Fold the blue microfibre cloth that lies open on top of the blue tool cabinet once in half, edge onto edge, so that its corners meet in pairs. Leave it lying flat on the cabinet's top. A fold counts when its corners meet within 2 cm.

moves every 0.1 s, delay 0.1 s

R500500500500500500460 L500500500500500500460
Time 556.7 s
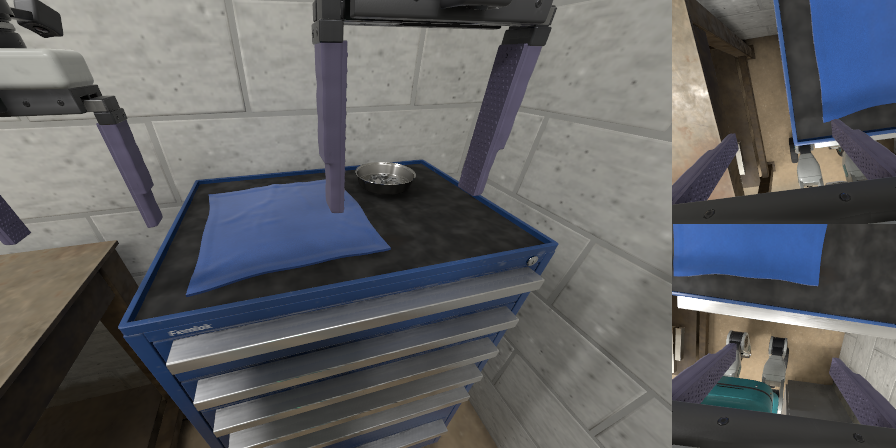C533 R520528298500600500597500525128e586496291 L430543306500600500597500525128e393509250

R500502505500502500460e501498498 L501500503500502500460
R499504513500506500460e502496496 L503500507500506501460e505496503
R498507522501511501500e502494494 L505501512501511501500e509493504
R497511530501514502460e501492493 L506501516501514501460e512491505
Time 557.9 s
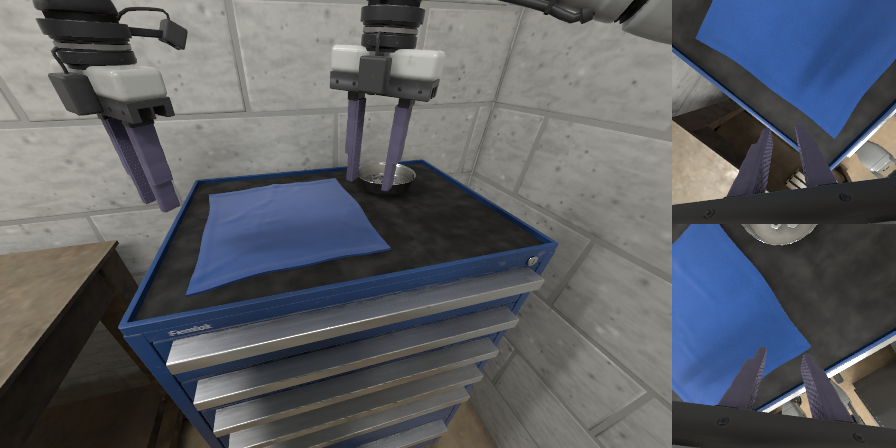C533 R516543340495600506585507448038e579495293 L439546328495600505585507448032e410502260

R496515542502531503500 L509508522502531503500
R496514538503530503500 L508508520502530503500
R496511531503527502500 L506507516502526503500e507504504
R496509525502523502500 L505506512502522502500e505502503
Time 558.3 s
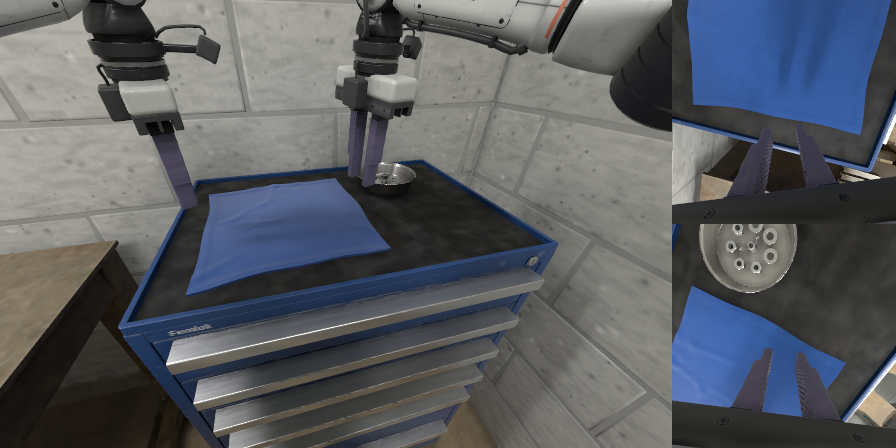C533 R514549358495599510553512416032e570499297 L442550338495599510553511416032e416506265

R498507518501517502500 L503505509502517502500
R499505511501511501500 L502504506501512501500
R500502506501506500500 L502502504501507500500
R499500502501503500500
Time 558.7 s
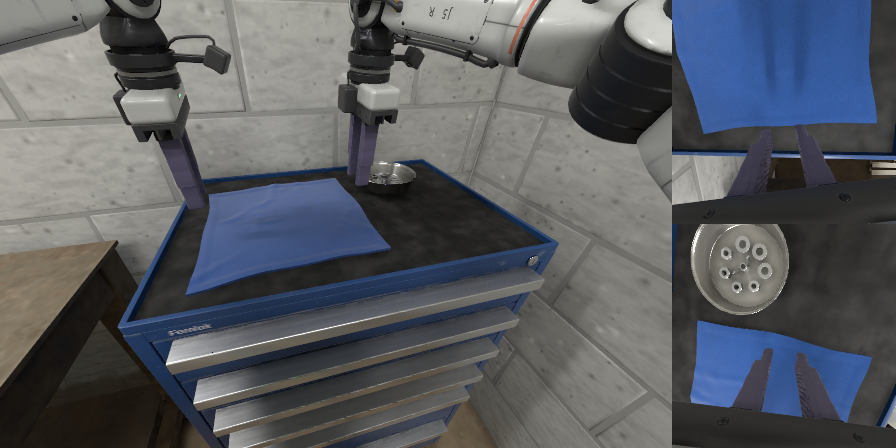C533 R514552364496599513533513406032e563502299 L443551341496599513532514406032e418507266

hold
hold
R500502501 L500502500
R499510504498499500500 L499511503498500500500
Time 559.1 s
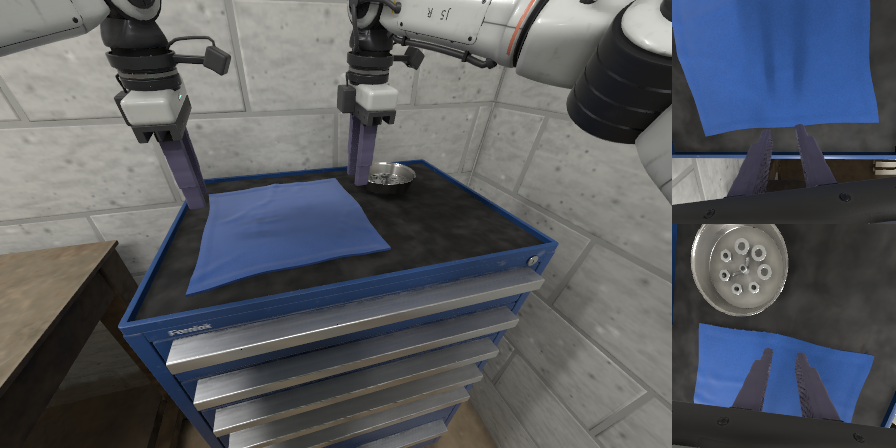C533 R513552365496599513531514406032e563502300 L444552341496599514531514406032e418507267

R499521507496499499500 L498521507495500499500
R499531509494500498500 L498530509494500498500
R499534508494500498500 L498533508494500498500
R499529505494500498500 L498529505494499499500
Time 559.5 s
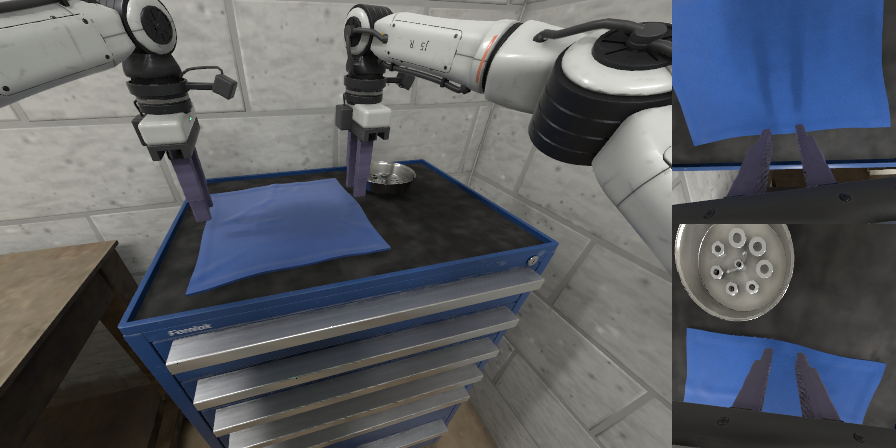C533 R513562368497600506532507405032e558507302 L443562344498600507531507405032e420512270

R499522503496500498500 L500523503495500499500
R499515501497500499500 L500515501497500499500
R500508500 L499508500
R500504500 L500504500
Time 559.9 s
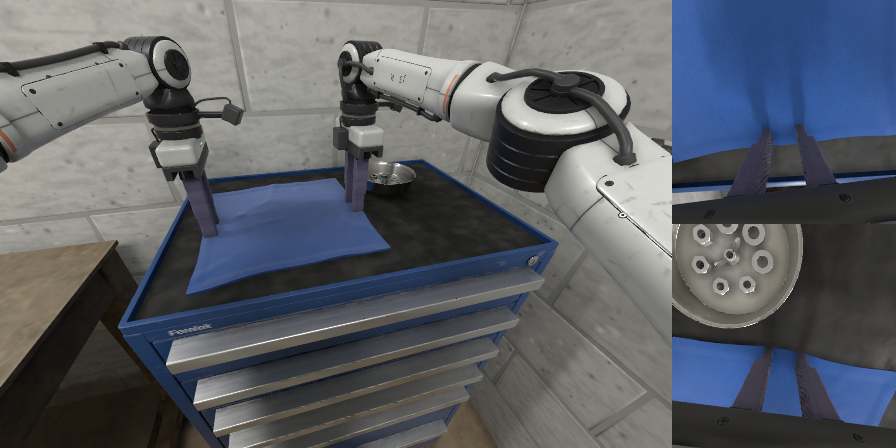C533 R513570369499600500532501405032e551515305 L443570345500600500532500405032e425519274

hold
L500503500499500500500
hold
hold
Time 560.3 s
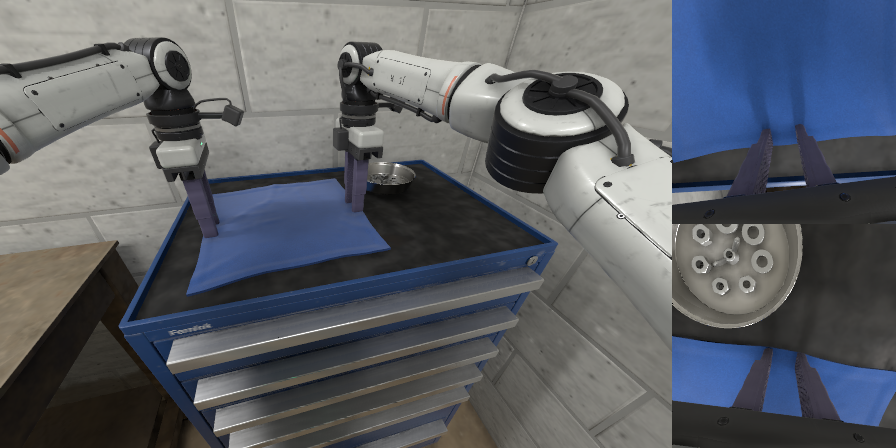C533 R513570369499600501532501405032e551515305 L443570345500600500532500405032e425519274

R500504500499500499492 L500504500500500500492
hold
R500504501500500500500
hold
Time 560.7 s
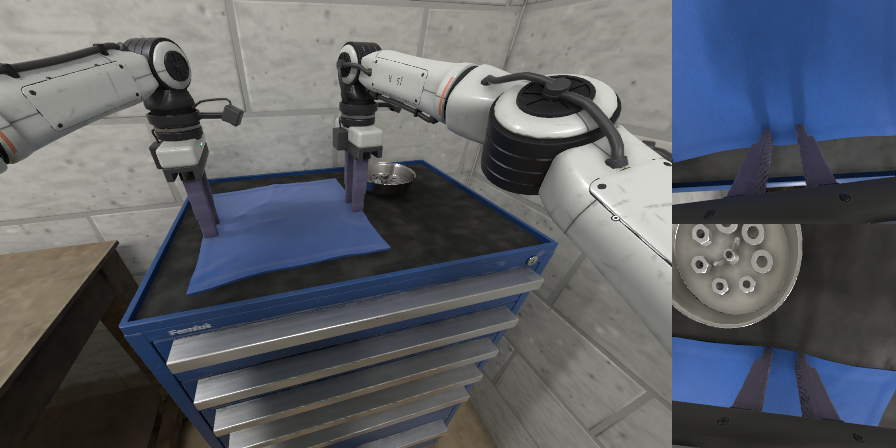C533 R513570369500600500532500405025e550516305 L443570345500600501532500405026e424519274

R500504501500500500492 L499504501499500500492
hold
R500504501500500500493 L499504501499500500493
hold
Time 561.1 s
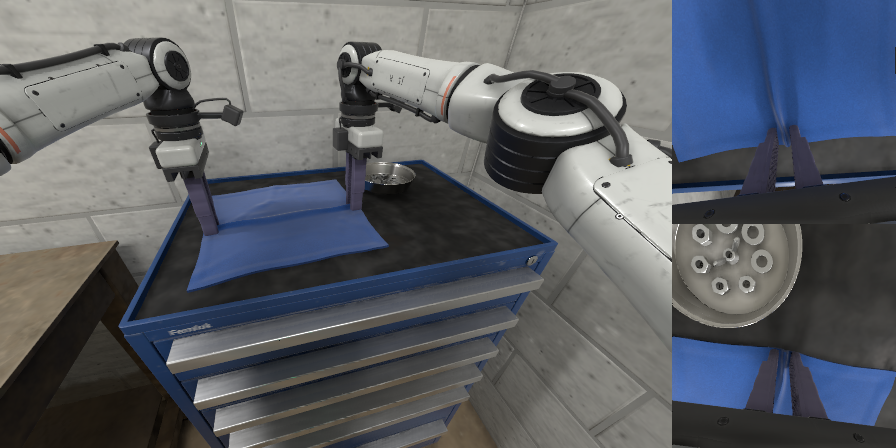C533 R513570369500600501532501405009e551515305 L443570345500600500532500405010e425519274

R500505501499500500497 L500505500500500501496
hold
R500504501500500500497 L499505501500500500497
hold
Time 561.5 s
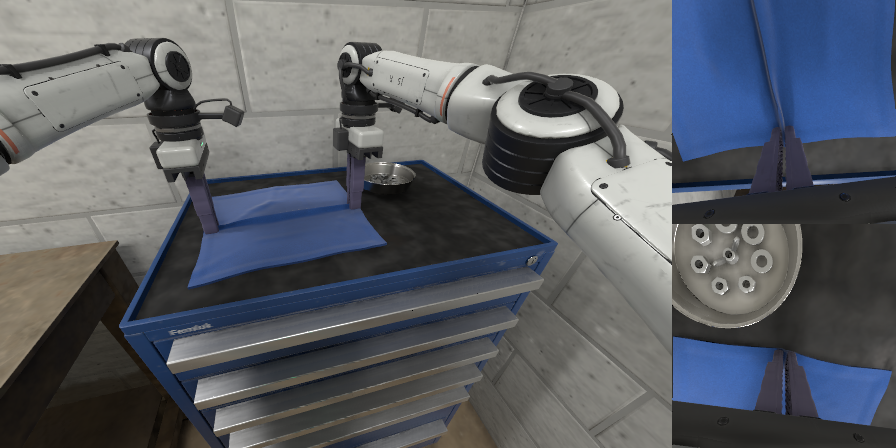C533 R513570369499600500532500405004e550516305 L443570345500600500532500405004e425519274

R500505501
hold
hold
R500498501501500500500 L499498501501500501500
R500490501503500500500 L499490501503500502500
